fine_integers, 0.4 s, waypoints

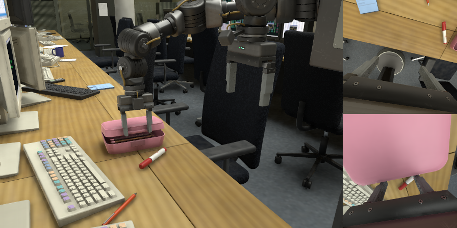R 617 -400 82, 1 17 -99, -100 6 0, 70. L 451 -76 275, 0 0 -100, 0 -100 0, 110. Camera 883 427 461, -40 -85 -35, -90 43 0
61676,-40016,8239,-20629,21959,1720,6991,45109,-7574,27501,-31409,-2,15,11000

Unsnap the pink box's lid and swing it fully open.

61514,-42801,14675,-20630,21953,1732,6769,45058,-7617,27448,-31411,-12,-2,11000
